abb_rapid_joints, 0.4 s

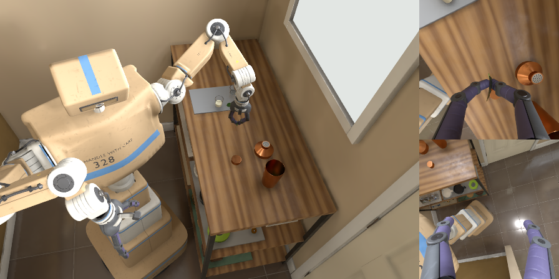R joints 134 23 -94 91 -84 40 -149, 386 -127 1271, 11 28 -95, 70 -71 -13, 126, tips 0 -74 146, 0 74 147. L joints 29 119 -45 125 -67 11 -29, 169 555 1031, -1 5 -100, 75 66 2, 0, tips 0 7 145, 0 -5 145. Torso joints 579. Base. Camera 748 -218 2182, -41 42 -81, 65 76 7
T_ROB_R: MoveAbsJ [134.3,23.4,-93.6,90.6,-83.7,39.9,-148.9], vmax, fine, tool0;
T_ROB_R: g_MoveTo 126.1;
T_ROB_R: Set_thumb [0.0,-74.4,146.1];
T_ROB_R: Set_index [0.0,73.6,146.7];
T_ROB_L: MoveAbsJ [29.3,118.9,-44.8,125.2,-66.8,10.9,-28.7], vmax, fine, tool0;
T_ROB_L: g_MoveTo 0.0;
T_ROB_L: Set_thumb [0.0,6.8,144.8];
T_ROB_L: Set_index [0.0,-5.2,145.3];
Set_torso [578.9];
Set_base [0.0,0.0,0.0];

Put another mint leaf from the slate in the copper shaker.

T_ROB_R: MoveAbsJ [134.3,23.5,-93.6,90.7,-83.7,39.9,-149.0], vmax, fine, tool0;
T_ROB_L: MoveAbsJ [5.1,112.5,-14.7,108.4,-67.1,20.1,-26.5], vmax, fine, tool0;
T_ROB_L: Set_thumb [0.0,-2.2,140.8];
T_ROB_L: Set_index [0.0,6.8,139.3];
Set_base [0.1,0.0,0.0];
